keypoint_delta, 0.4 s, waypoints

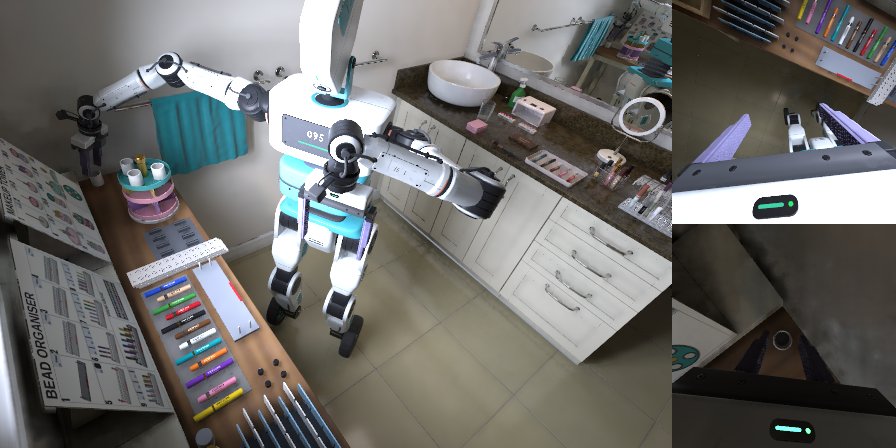R -805 887 1150, -29 96 4, 15 0 99, 54. L 54 608 588, 0 100 0, -92 0 39, 128. Base. Camera 961, 7 68 73, 99 -10 0

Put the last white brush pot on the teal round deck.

R499538499 L500500500 B500500500
